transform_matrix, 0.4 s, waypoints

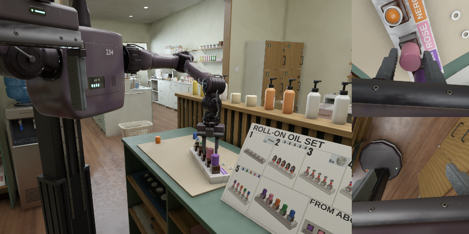R 402 -401 426, 0 0 -100, 0 -100 0, 110. L 403 322 108, 0 0 -100, 98 18 0, 39. Base. Camera 666 -571 478, -42 88 -23, 90 43 -1
right matrix: 1.000 -0.001 -0.002 0.402 -0.001 -1.000 0.001 -0.401 -0.002 -0.001 -1.000 0.426; gripper: 0.110
left matrix: -0.179 0.984 -0.001 0.403 0.984 0.179 0.000 0.322 0.000 -0.001 -1.000 0.108; gripper: 0.039
base: 0.000 0.000 0.000

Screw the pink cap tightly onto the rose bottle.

right matrix: 1.000 -0.001 -0.001 0.402 -0.001 -1.000 0.001 -0.401 -0.001 -0.001 -1.000 0.426
left matrix: -0.169 0.986 -0.001 0.404 0.986 0.169 0.000 0.322 0.000 -0.001 -1.000 0.109; gripper: 0.022
